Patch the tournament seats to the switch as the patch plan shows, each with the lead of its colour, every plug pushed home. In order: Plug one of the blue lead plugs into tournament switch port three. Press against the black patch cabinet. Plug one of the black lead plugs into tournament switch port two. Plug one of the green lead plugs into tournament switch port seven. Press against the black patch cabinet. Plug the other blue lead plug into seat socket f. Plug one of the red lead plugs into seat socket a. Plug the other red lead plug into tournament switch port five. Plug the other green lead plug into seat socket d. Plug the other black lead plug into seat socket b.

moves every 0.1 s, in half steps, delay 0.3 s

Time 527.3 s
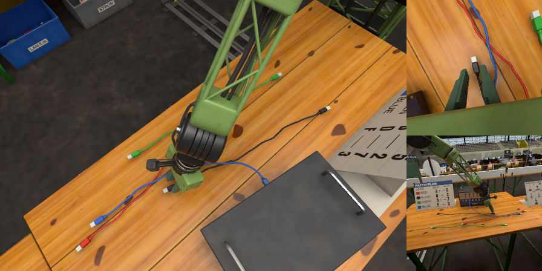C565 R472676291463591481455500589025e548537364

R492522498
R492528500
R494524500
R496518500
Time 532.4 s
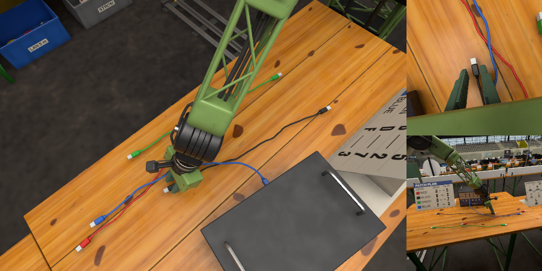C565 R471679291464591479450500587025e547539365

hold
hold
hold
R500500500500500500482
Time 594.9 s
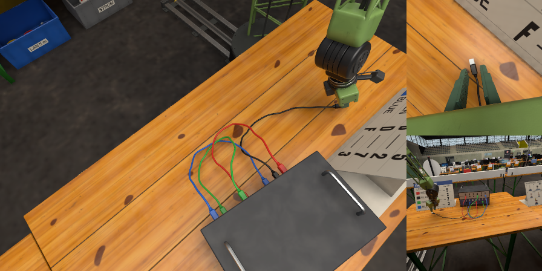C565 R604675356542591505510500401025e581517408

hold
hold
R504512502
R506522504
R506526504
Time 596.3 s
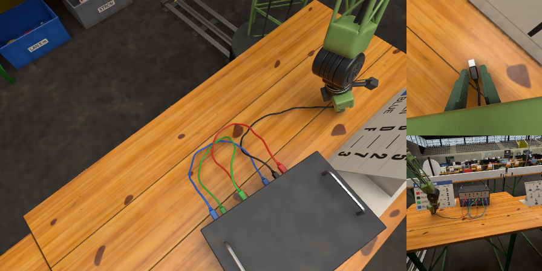C565 R605683357542591505511500401025e582523405

hold
hold
hold
hold
R498492498500504500500
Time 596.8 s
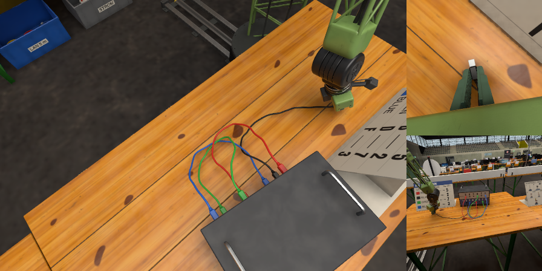C565 R605683357542591505511500401013e582523405

R498476498500510500500
R490460496500516500500
R480448490500520500500
R474450487500520500500
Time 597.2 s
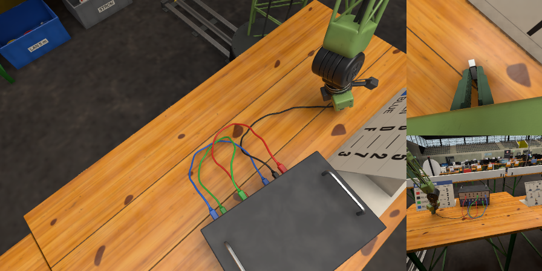C565 R605682357542591504509500400013e582522405

R474458489500516500500
R482474494500510500500
hold
hold
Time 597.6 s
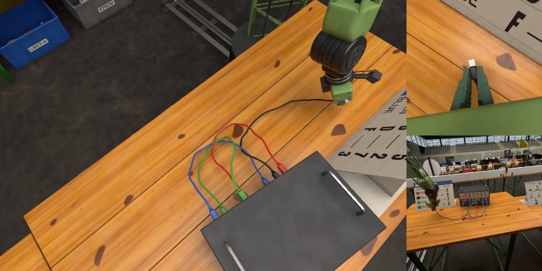C565 R600671355542591498495500400013e579513410

hold
hold
hold
R482482492500508500500
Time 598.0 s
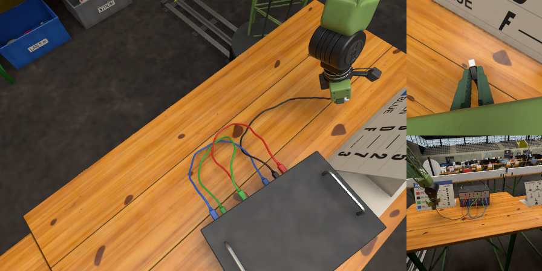C565 R599669355542591497492500400013e578511411

R460462481500514500500
R439444472500520500500
R427440466500526500500
R415442462500528500500
R409450456500530500500
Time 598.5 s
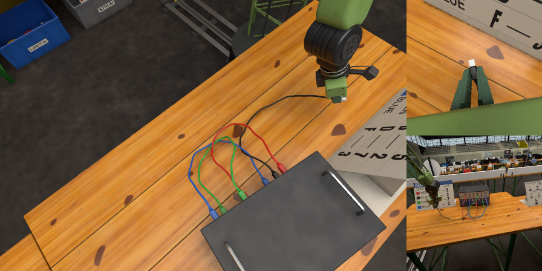C565 R593664352542591494485500401013e575508413

R407458450500530500500
R407464450500528500500
R407472444498528500500
R410480438498530502500
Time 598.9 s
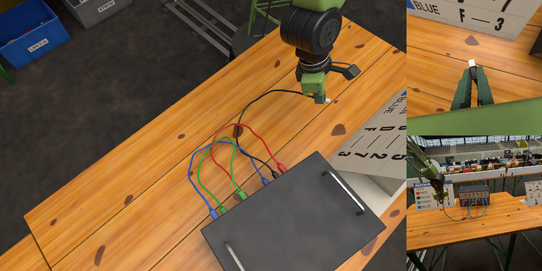C565 R574652343539591485463501407013e564502418

R414488432500530502500
R418496428500528500500
R422508420498528500500
R428516412498530500500
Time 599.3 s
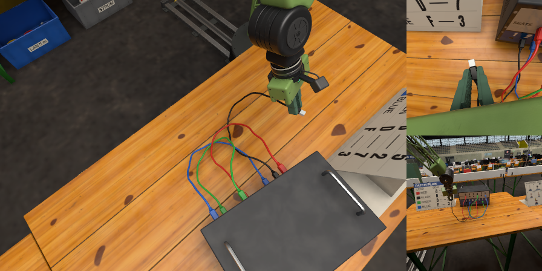C565 R554646330535591477444500417013e554503420

R442526407498530502500
R454534405498528502500
R474534417498526500500
R492528434498520500500
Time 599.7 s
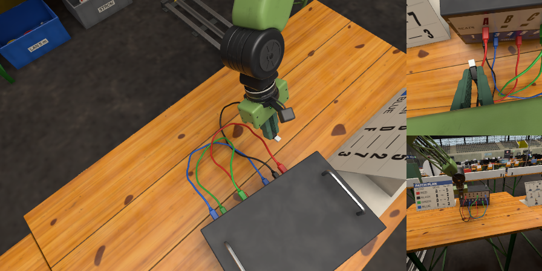C565 R537648313529591470427501431013e546514416

R505516454498512502500
R513506470
R512498484
hold
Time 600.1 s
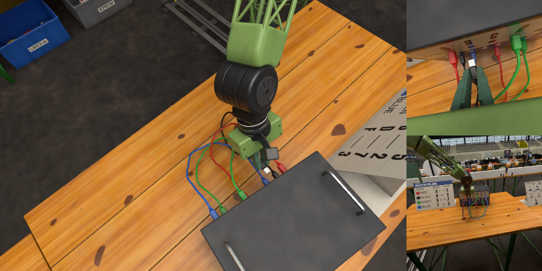C565 R532654296524591465417501444013e545530409

R500500498
hold
hold
hold
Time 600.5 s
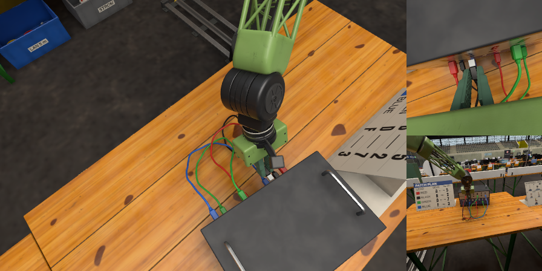C565 R534654293523591465416500445013e547532407

R502500496
R502500492
R504500490
R506500490
R510500488
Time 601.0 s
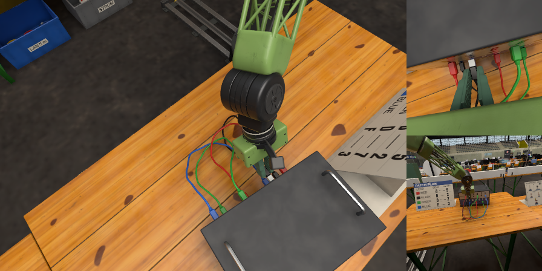C565 R534654292523591465416500445013e547533407

R510500486500500498500
R510500484
R510500484
R508500486
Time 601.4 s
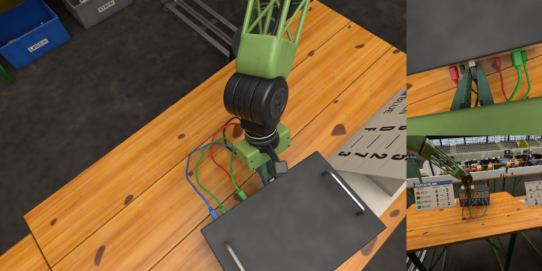C565 R536654290523591465416500445013e548534406

hold
R502500498
R500500500
R500500502
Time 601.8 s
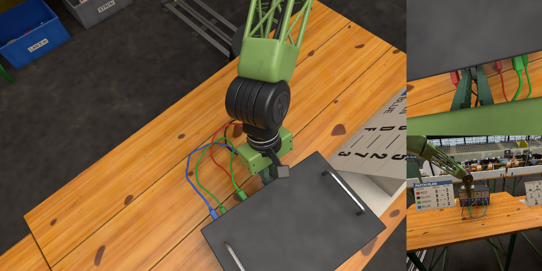C565 R536654289523591466416501445013e548536405

hold
hold
R502500500500498500514
hold
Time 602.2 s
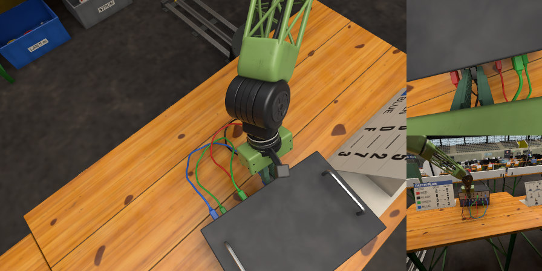C565 R536654289523591465416500446013e548536405

hold
hold
R498492504
R494478508
R486460520
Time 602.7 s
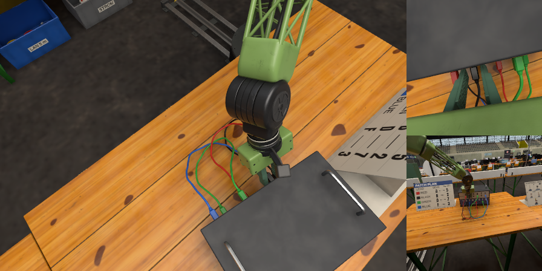C565 R537654289524591465417500445027e548536405

R475446535
R465440553
R458440567502500500500
R458450569
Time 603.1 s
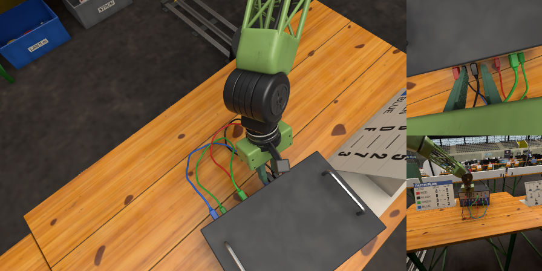C565 R535650291524591465417500445027e547531407

R460462561
R469476545
R479486531
R490492520
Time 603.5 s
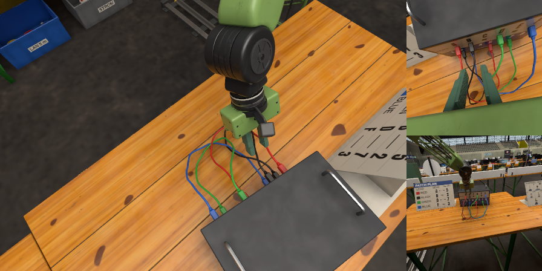C565 R527637304523591465416500445027e542515416

R496496508
hold
hold
hold
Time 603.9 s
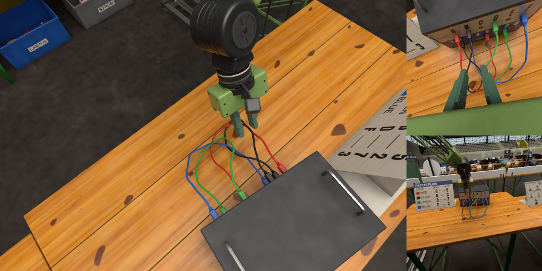C565 R522633312523591465416500445027e540508421

hold
hold
hold
hold
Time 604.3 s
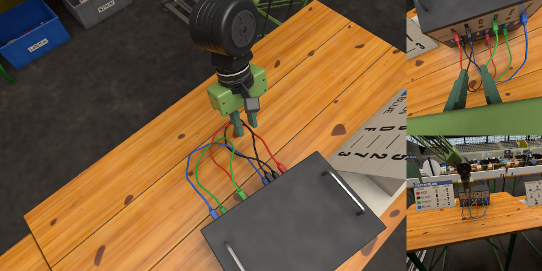C565 R521633312524591465416501445027e539508421

hold
hold
hold
hold
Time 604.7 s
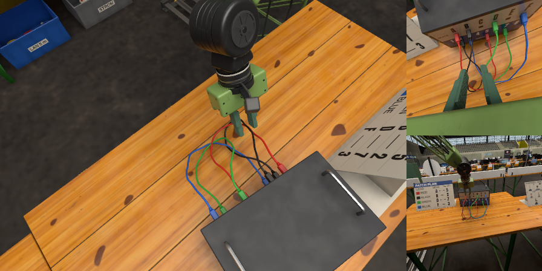C565 R521633312524591465416501445027e539508421

done
